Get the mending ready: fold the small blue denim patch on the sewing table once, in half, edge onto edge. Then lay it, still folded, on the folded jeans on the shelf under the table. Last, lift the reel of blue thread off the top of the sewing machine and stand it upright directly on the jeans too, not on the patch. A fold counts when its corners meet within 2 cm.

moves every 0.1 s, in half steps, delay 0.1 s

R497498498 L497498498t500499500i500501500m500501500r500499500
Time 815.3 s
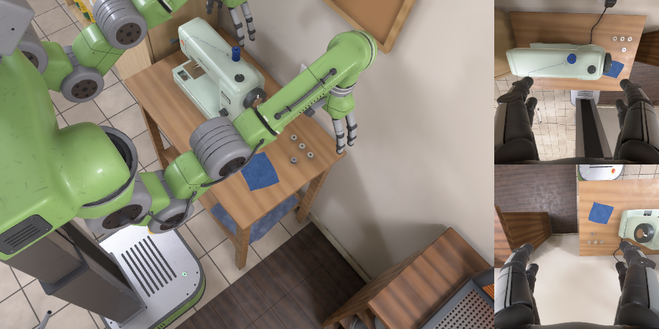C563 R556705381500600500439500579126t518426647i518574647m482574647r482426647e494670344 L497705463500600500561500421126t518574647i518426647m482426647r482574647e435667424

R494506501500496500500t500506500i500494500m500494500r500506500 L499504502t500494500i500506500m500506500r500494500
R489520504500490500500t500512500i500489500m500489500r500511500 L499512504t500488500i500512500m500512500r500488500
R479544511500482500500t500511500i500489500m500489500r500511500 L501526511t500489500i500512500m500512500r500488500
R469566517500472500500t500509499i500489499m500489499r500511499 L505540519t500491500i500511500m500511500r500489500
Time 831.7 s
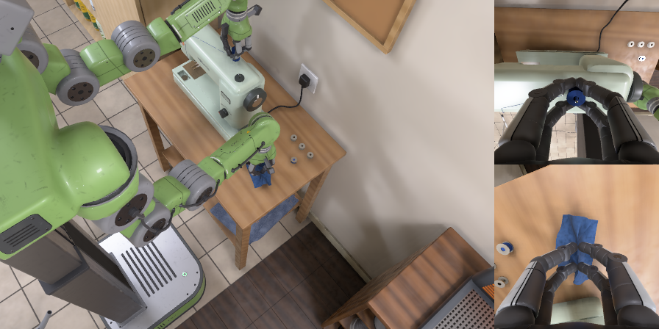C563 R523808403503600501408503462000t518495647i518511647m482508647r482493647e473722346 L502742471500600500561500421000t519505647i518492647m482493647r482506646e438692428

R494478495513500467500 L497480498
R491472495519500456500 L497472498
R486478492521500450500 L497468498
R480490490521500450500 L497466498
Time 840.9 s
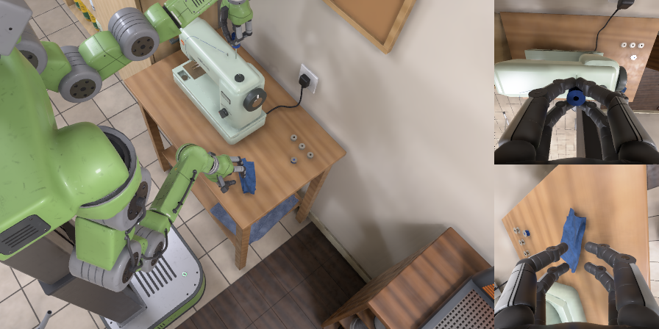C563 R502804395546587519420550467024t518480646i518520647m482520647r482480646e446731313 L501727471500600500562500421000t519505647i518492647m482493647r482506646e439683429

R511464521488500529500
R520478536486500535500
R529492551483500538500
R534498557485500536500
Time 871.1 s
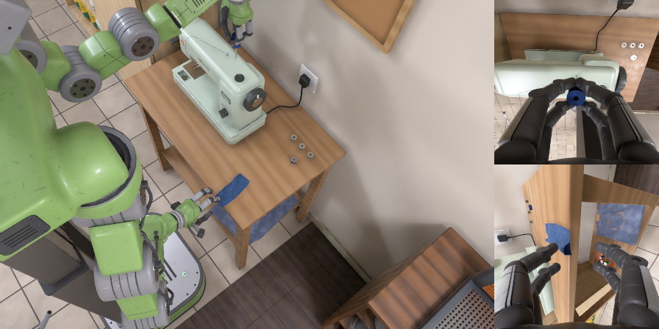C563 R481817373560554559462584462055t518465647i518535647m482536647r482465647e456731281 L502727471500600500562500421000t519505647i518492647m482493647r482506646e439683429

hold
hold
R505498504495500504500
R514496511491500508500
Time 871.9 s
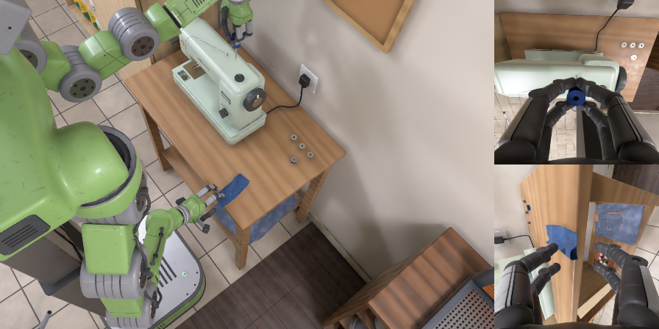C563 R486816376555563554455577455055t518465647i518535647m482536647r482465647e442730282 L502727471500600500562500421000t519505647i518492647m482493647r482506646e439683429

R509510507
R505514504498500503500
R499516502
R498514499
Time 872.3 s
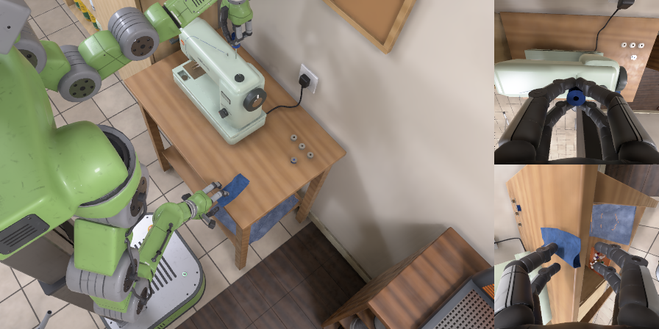C563 R488819378552568551452573452055t518465647i518535647m482536647r482465647e440731285 L502727471500600500562500421000t519505647i518492647m482493647r482506646e439683429

R498512499
R498510499
hold
hold
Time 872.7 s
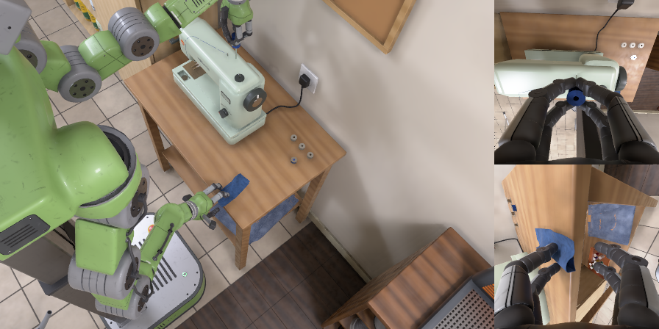C563 R488822378552568551452573452055t518464647i518535647m482536647r482465647e440732286 L502727471500600500562500421000t519505647i518492647m482493647r482506646e439683429

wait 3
Rt500501500
R498502499
R494502495
R489502491501500498500t500502500
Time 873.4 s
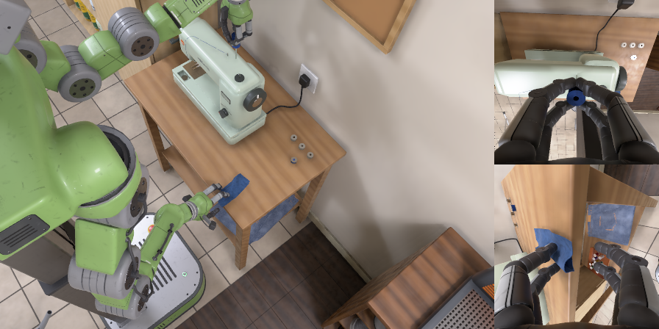C563 R487822378552568551452573452056t518463647i518535647m482536647r482464647e441732286 L501727471500600500562500421000t519505647i518492647m482493647r482506646e439683429

R485504486
R484502485
R485502486
R489502489503500500500t500504499
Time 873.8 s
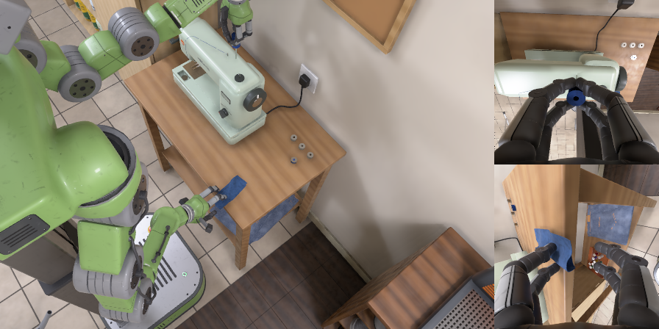C563 R485822375553567552452574453057t518462647i518535647m482536647r482464647e443731283 L502727471500600500562500421000t519505647i518492647m482493647r482506646e439683429

R493502492
R496500495500500500500t500505499
hold
R498502499
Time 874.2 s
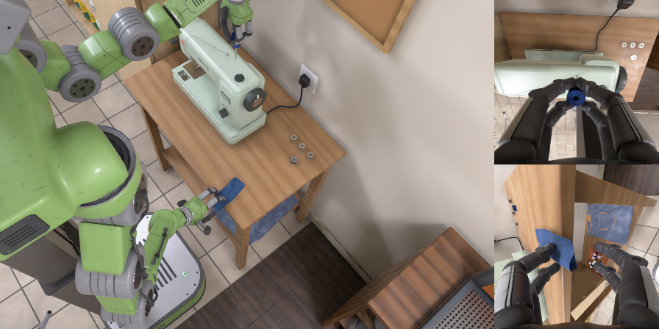C563 R484822374553567553453575453055t518464646i518535647m482536647r482464647e444731282 L502727471500600500562500421000t519505647i518492647m482493647r482506646e439683429

Rt500504500
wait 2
Rt500505500
R500496500501500498500t500501500i500494500m500494500r500506500
R504486501506500495500t500501500i500489500m500489500r500511500
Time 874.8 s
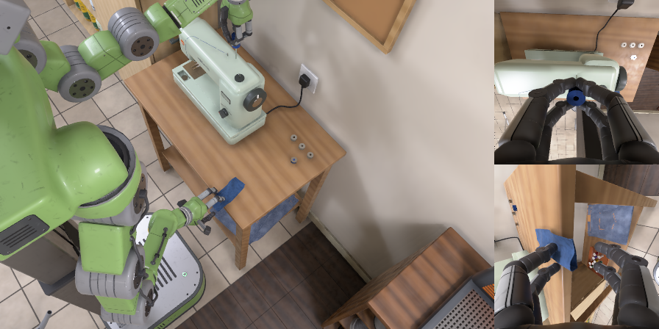C563 R484822374553566553453575453055t518464647i518535647m482536647r482464647e444731282 L501727471500600500562500421000t519505647i518492647m482493647r482506646e439683429

R508478503509500492500t500499500i500488500m500488500r500512500
R509474505510500490500i500488500m500487500r500513500
R506476502510500490500i500488500m500487500r500513500
R502484501509500492500t500506499i500494498m500494498r500506498
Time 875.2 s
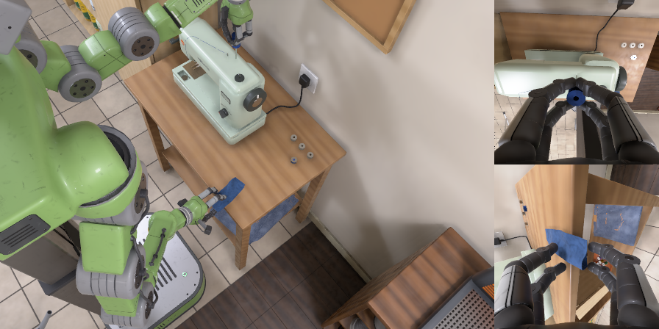C563 R486817375557560557458580458042t518464647i518522647m482522647r482478647e444731280 L502727471500600500562500421000t519505647i518492647m482493647r482506646e439683429

R499488502506500492500t500520495i500480491m500480491r500520491
R500490500506500492500t500504500i500497500m500497500r500503500
R498492499505500494500t500504501
R497496498t500503502
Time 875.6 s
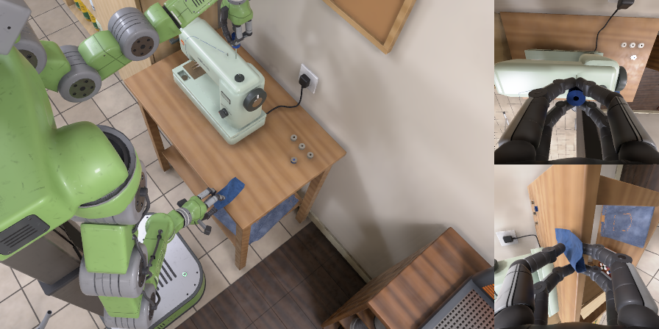C563 R486815375560554559462584462018t518475645i518510644m482509644r482490644e446731279 L502727471500600500562500421000t519505647i518492647m482493647r482506646e439683429

Rt500510501
R495500496t500509500i500499500m500499500r500501500
R495500496t500512495i500478490m500477490r500523490
Rt500501500i500501500m500501500r500499500
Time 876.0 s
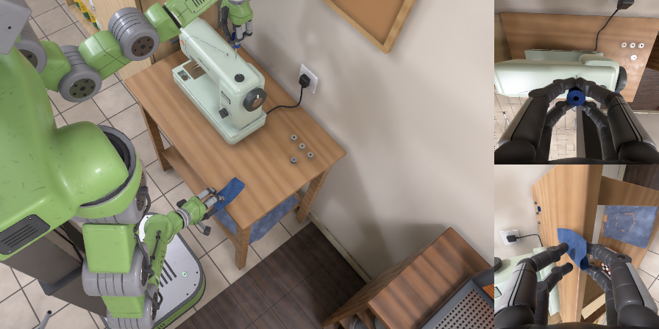C563 R486814375560553560463585462014t518483646i518513646m482513646r482487646e447731279 L502727471500600500562500421000t519505647i518492647m482493647r482506646e439683429

R497502498t500500501
Rt500498503i500512505
R497500498i500506502
Ri500501500
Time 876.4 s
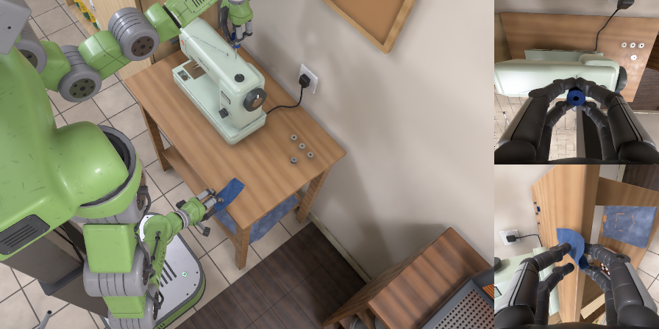C563 R486815374560553560463585462013t518485647i518514647m482513646r482486646e448731279 L502727471500600500562500421000t519505647i518492647m482493647r482506646e439683429

hold
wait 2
Rt500506499i500496500m500496500r500505500
hold
Rt500505500m500495500
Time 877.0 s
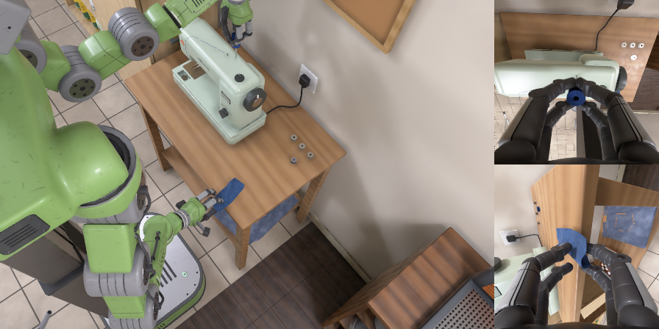C563 R486815374560553560463585462006t518490646i518512646m482512646r482488647e448731279 L502727471500600500562500421000t519505647i518492647m482493647r482506646e439683429

Rt500504500i500496500m500495500r500505500
Rt500504500i500496500m500495500r500505500
Rt500505500i500496500m500495500r500505500
Rt500505500i500496500m500495500r500505500
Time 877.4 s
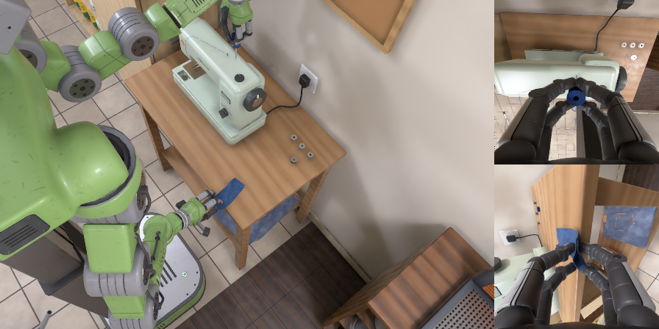C563 R486815374560553560463585462000t518493647i518509647m482507647r482493647e448731279 L502727471500600500562500421000t519505647i518492647m482493647r482506646e439683429

Rt500506500i500495500m500494500r500506500
Rt500506499i500493499m500493499r500507499
Rt500504498i500495498m500496498r500504498
Rt500509496i500489495m500489495r500511495
Rt500511495i500486494m500487494r500513494
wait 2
R498496499499500502500 L487498487502500497500
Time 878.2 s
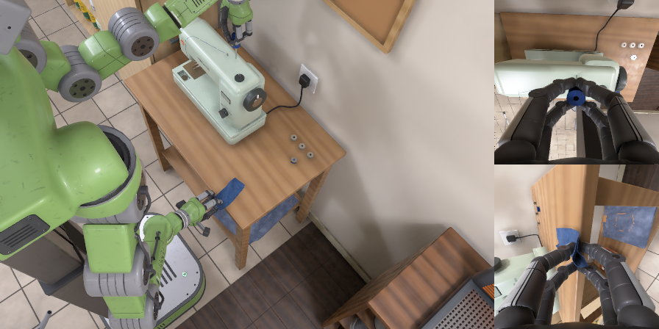C563 R486815374560553560463585462000t518494648i518510648m482506648r482494648e448731279 L502727471500600500562500421000t519505647i518492647m482493647r482506646e439683429

R500490500496502505500 L474500475505500494500
R502482501491502508500e492498497 L455502457509500489500m500507497e440534453
R500474503489502511500e490500497 L439502442511502486500t500494497i500509496m500508497r500493497e419546437
R500466503486504515500e488496493 L426502432512502484500i500510495m500509496r500492496e410566433
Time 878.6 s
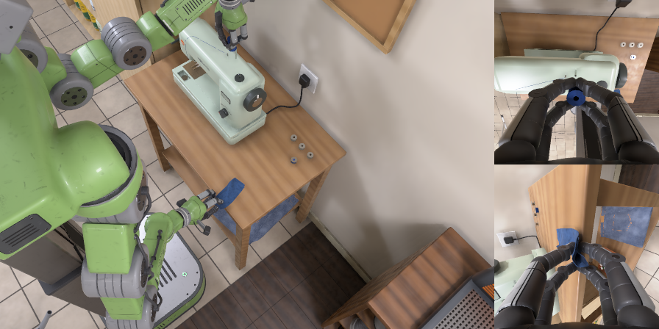C563 R486813375559558556458581459000t518495648i518510648m482506648r482494648e445730277 L495728465507600505562500421000t519505647i518492647m482493647r482506646e427691420

R504462505485504516500 L424504428512500484500t500493497e412576434
R505460506482504519500e478492506 L426512430511500486500e411572436
R504458508480504522500 L429522432510500487500i500510496e411564438
R501456506478504526500e482496514 L435538434506500492500e415558444
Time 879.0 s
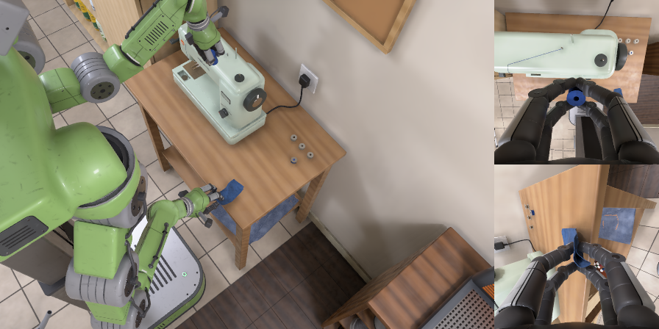C563 R487805375552571547447570452000t518495648i518510648m482506648r482494648e439728278 L480729450519597515561500421000t519504647i518493647m482494646r482506646e407707405

R498454506476504527500 L439550438502500497500
R495458504475504529500 L444566441
R493456502475504529500 L447572441
R488460499475506529500 L449574442
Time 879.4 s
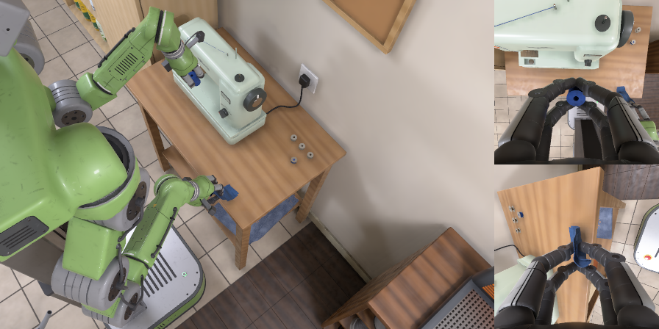C563 R486796376537587532433549444000t518495648i518510648m482506648r482494648e436728286 L467740437523596517562500421000t519504647i518493647m482494646r482506646e390717395

R485462496475508529500 L447572444e423538468
R481468492476508527500 L447572444
R476476489478508526500 L448572447498500503500
R472484484480508522500 L447574451495502506500
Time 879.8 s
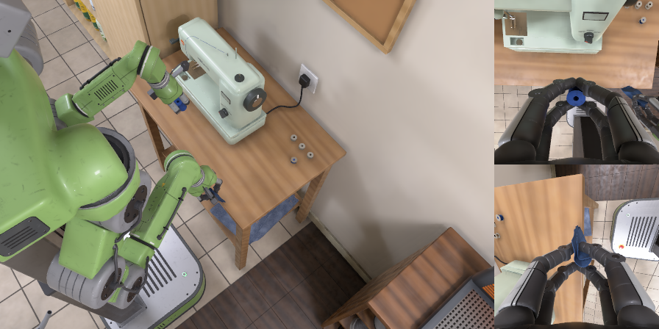C563 R482788374519597516423525441000t518495648i518510648m482506648r482494648e438729295 L456756425522596517562500421000t519504647i518493647m482494646r482506646e373723389

R470494479484508518500 L446576455493502509500
R469504478487506513500 L445576457490500513500
R467510477490506510500 L443576459489500514500
R466512476493506509500e499474484 L445576460488500516500e462512493
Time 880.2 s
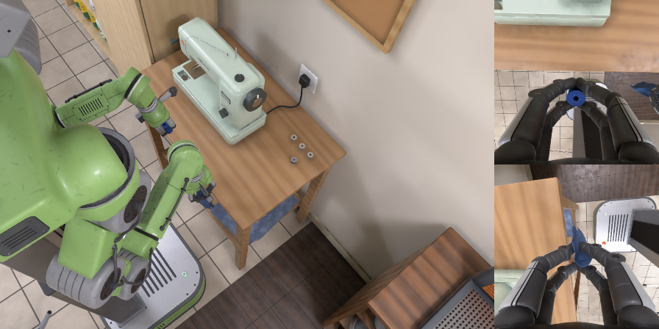C563 R475787370508600505418510444000t518495648i518510648m482506648r482494648e439728296 L445772416515598512561500421000t519504647i518493647m482494646r482506646e362724387

R466512476494504508500 L444576461489500514500e466510494
R470510479495504506500 L447572464489500511500e468502495
R475510483497504508500e501500493 L450568466490500513500e472502496
R481506488 L464550475493500509500
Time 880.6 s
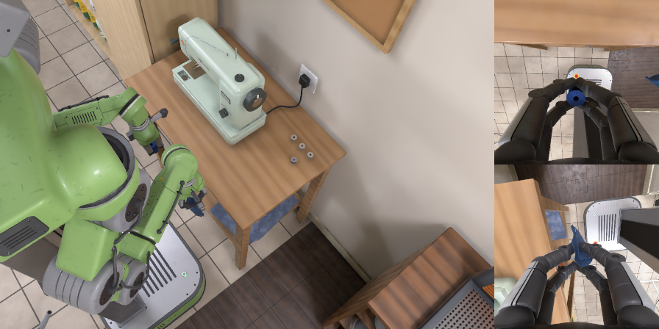C563 R468790365503600501416503446000t518495648i518510648m482506648r482494648e439725293 L432789407504600504561500421000t519504647i518493647m482494646r482506646e355726386

R489504491498502503500 L478532483495500506500
R494502495 L489516491
hold
R500500500
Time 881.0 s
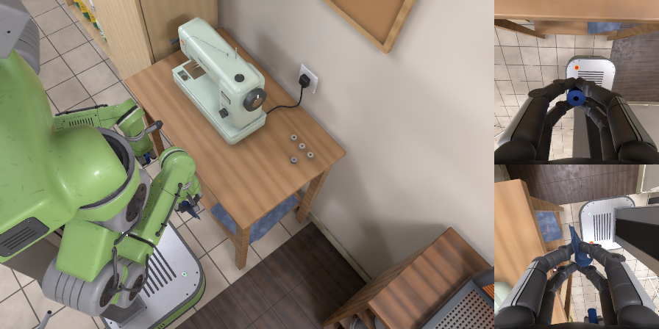C563 R465790364500600500415500447000t518495648i518510648m482506648r482494648e439724292 L428795404500600501561500421000t519504647i518493647m482494646r482506646e353726386

hold
hold
hold
hold
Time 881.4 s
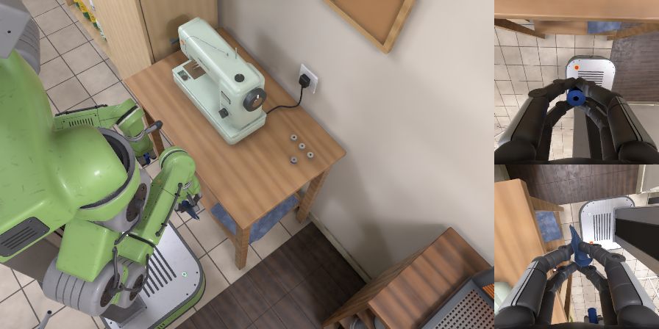C563 R465791364500600500415500447000t518495648i518510648m482506648r482494648e439724292 L428795404501600501561500421000t519504647i518493647m482494646r482506646e353726386

R500502500 L502500501
hold
hold
hold
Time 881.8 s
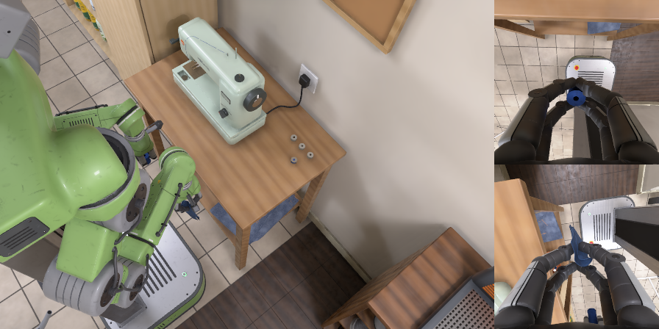C563 R465791364500600500415500447000t518495648i518510648m482506648r482494648e439724292 L428795404501600501561500421000t519504647i518493647m482494646r482506646e353726386

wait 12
R502502501 L500504500
R500508500e500520500 L500508500
R500516500 L500514500
R500520500 L500522500e500520500
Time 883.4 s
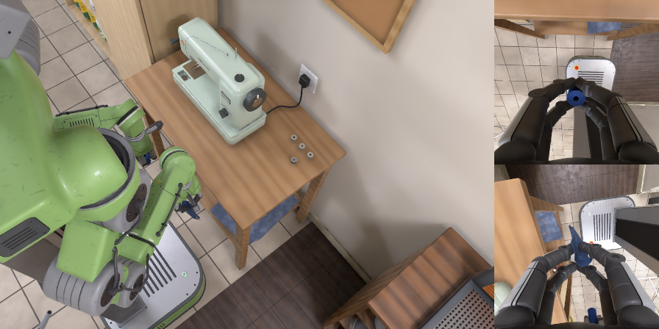C563 R465792364500600500415500447000t518495648i518510648m482506648r482494648e439727292 L428797404501600501561500421000t519504647i518493647m482494646r482506646e353728386

R500526500e500530500 L500528500e501524498
R500536500e498542499 L498534499e500536500
R500540500e500544500 L500538500e500542500
R500544500e500546500 L500546500e501546498
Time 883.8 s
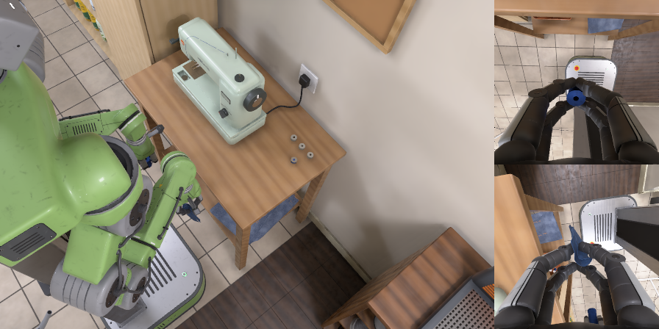C563 R465799364500600500415500447000t518495648i518510648m482506648r482494648e439735292 L428803404501600501561500421000t519504647i518493647m482494646r482506646e353735386

R500550500e500552500 L500552500e501552498
R500556500e500554500 L500556500e500554500
R500562500e500552500 L500560500e503552500
R500556500e500548500 L500556500e503548500
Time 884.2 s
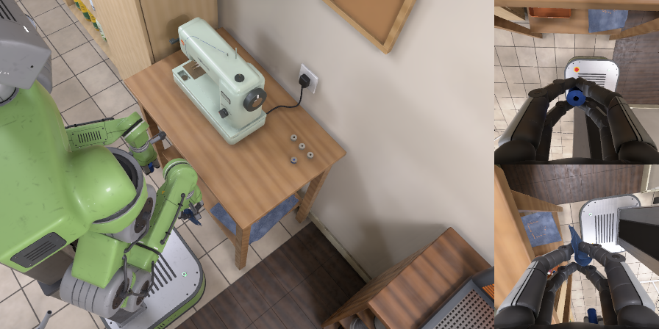C563 R465810364500600500415500447000t518495648i518510648m482506648r482494648e439746292 L428815404500600501561500421000t519504647i518493647m482494646r482506646e353746386

R500546500e498546499 L501546498e500546500
R500544500e498546499 L501544498e500546500
R500546500e498546499 L500546500e501546498
R500544500e500544500 L500546500e501544498
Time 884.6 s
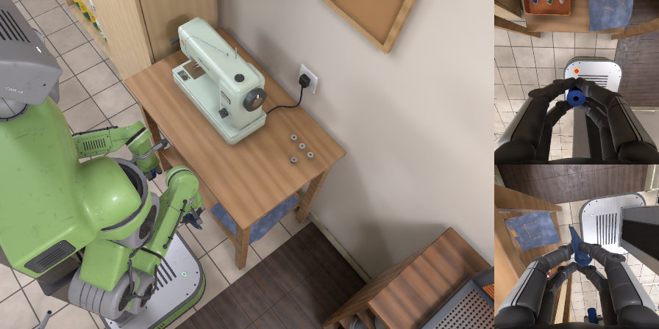C563 R465821364500600500415500447000t518495648i518510648m482506648r482494648e439756292 L428826404501600501561500421000t519504647i518493647m482494646r482506646e354756386

R500540500e500542500 L500542500e500542500
R500542500e498542499 L498542499e500542500
R500542500e498542499 L498540499e498542499
R500544500e500544500 L500544500e501544498
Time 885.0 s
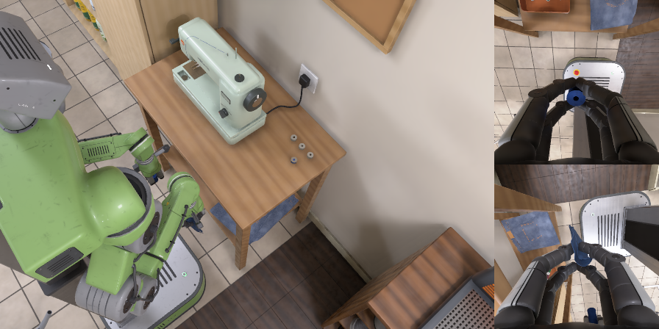C563 R465831364500600500415500447000t518495648i518510648m482506648r482494648e439765292 L428835404500600501561500421000t519504647i518493647m482494646r482506646e353766386

R500542500e500544500 L500542500e501544498
R500544500e498544499 L500544500e501544498
R500542500e498544499 L500542500e501544498
R500544500e498544499 L500544500e501544498
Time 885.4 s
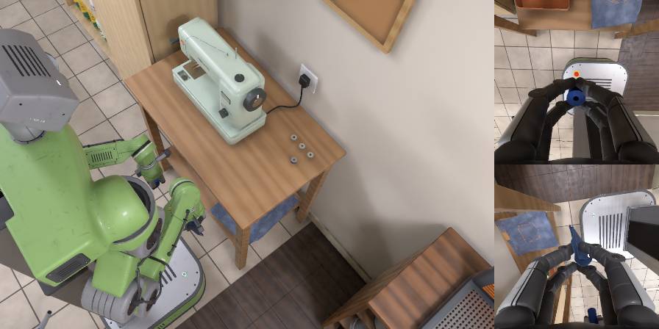C563 R465840364500600500415500447000t518495648i518510648m482506648r482494648e439775292 L428844404500600501561500421000t519504647i518493647m482494646r482506646e354775386

R500544500e500544500 L500542500e500544500
R500544500e500544500 L500544500e500544500
R500542500e498542499 L500542500e501544498
R500544500e498544499 L500544500e501544498
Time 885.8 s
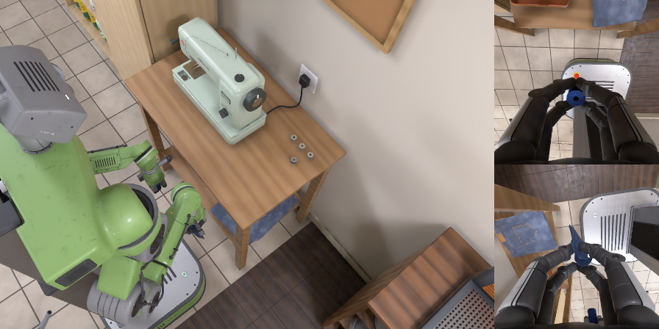C563 R465850364500600500415500447000t518495648i518510648m482506648r482494648e439784292 L428854404501600501561500421000t519504647i518493647m482494646r482506646e354785386

R500542500e498544499 L500542500e500544500
R500542500e498544499 L500542500e500544500
R500542500e498544499 L500542500e500544500
R500544500e500544500 L500544500e500544500
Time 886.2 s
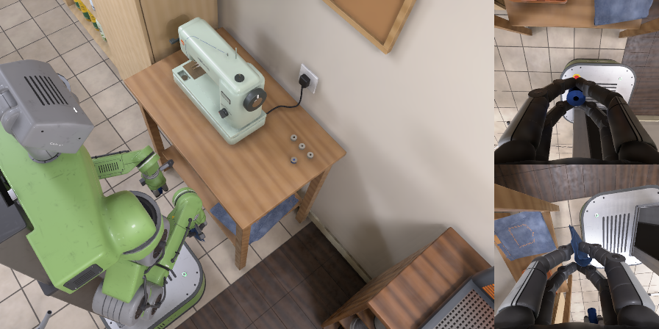C563 R465859364500600500415500447000t518495648i518510648m482506648r482494648e439794292 L428863404501600501561500421000t519504647i518493647m482494646r482506646e354794386

R500542500e500544500 L500544500e500544500
R500544500e498544499 L500544500e500544500
R500544500e498544499 L500542500e500542500
R500544500e500542500 L498542499e500542500
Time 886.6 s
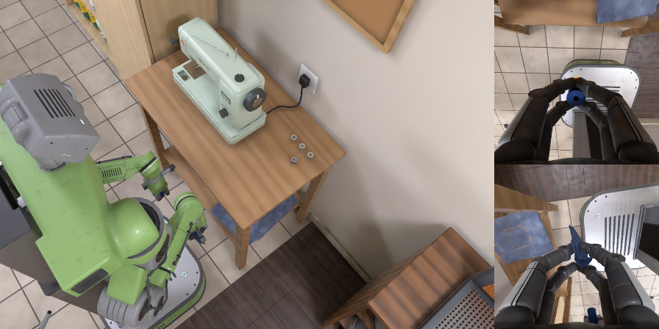C563 R465868364500600500415500447000t518495648i518510648m482506648r482494648e439803292 L428873404501600501561500421000t519504647i518493647m482494646r482506646e354804386

R500542500e500542500 L498542499e500542500
R500540500e498542499 L500542500e501542498
R500540500e498542499 L500542500e501542498
R500542500e498542499 L500542500e501542498
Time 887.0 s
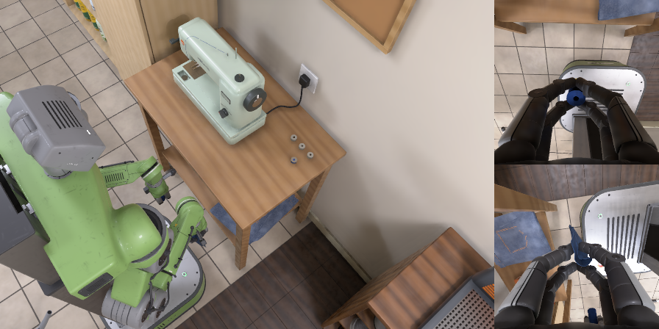C563 R465877364500600500415500447000t518495648i518510648m482506648r482494648e439812292 L428882404501600501561500421000t519504647i518493647m482494646r482506646e353813386

R500542500e498542499 L500540500e501542498
R500540500e500542500 L500538500e501542498
R500536500e498540499 L500536500e500542500
R500528500e498538499 L500530500e500538500
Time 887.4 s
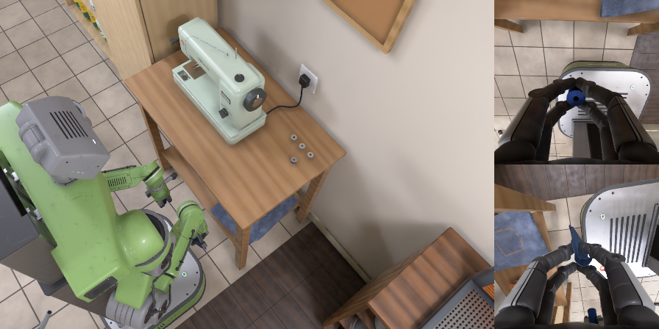C563 R465886364500600500415500447000t518495648i518510648m482506648r482494648e439821292 L428890404501600501561500421000t519504647i518493647m482494646r482506646e353822386

R500522500e498528499 L500522500e500528500
R500516500e500518500 L500516500e501518498
R500510500 L500510500e503510500
hold
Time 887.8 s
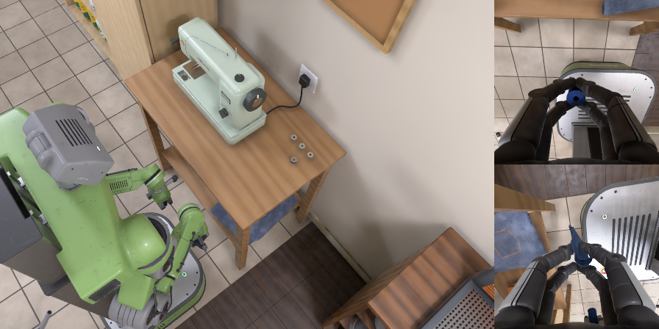C563 R465890364500600500415500447000t518495648i518510648m482506648r482494648e439826292 L428895404501600501561500421000t519504647i518493647m482494646r482506646e353826386

hold
hold
hold
R500508500e498506499 L500508500e501508498
R500524500e498522499 L500524500e501522498
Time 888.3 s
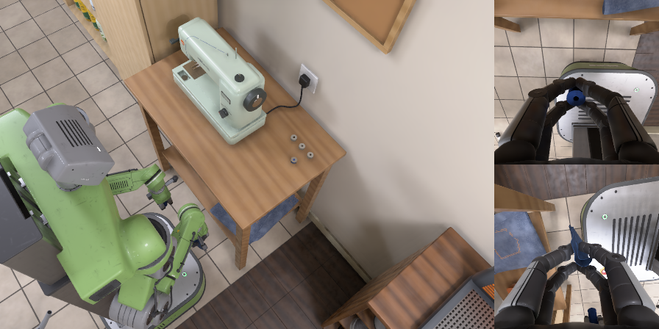C563 R465891364500600500415500447000t518495648i518510648m482506648r482494648e439826292 L428895404500600501561500421000t519504647i518493647m482494646r482506646e353827386

R500540500e498536499 L500538500e501534498
R500546500e498540499 L500546500e500540500
R500546500e500540497 L500546500e500540500
R500538500e500540497 L500538500e500540500
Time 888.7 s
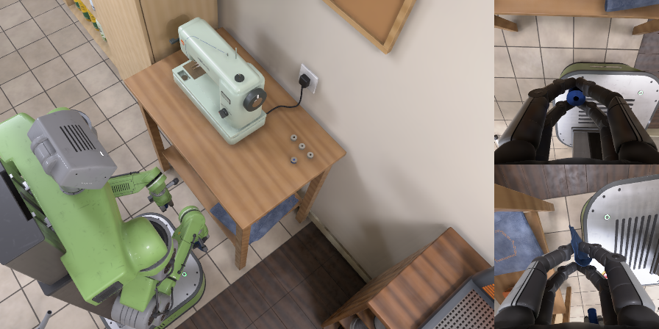C563 R465899364500600500415500447000t518495648i518510648m482506648r482494648e439834292 L428904404500600501561500421000t519504647i518493647m482494646r482506646e353835386

R500520500e500530497 L500520500e500532500
hold
hold
hold
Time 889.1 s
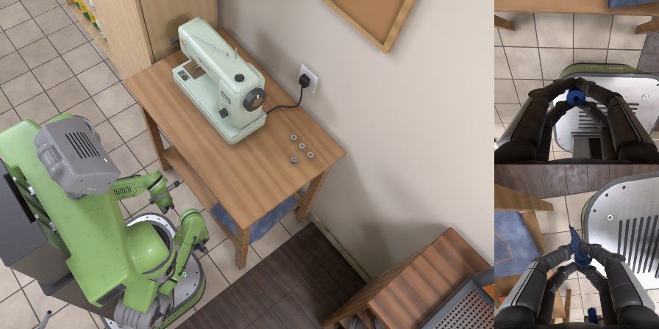C563 R465903364500600500415500447000t518495648i518510648m482506648r482494648e439838292 L428907404501600501561500421000t519504647i518493647m482494646r482506646e353839386

hold
R502502501501500498500
R509506512505500494500
R516510525509500485500
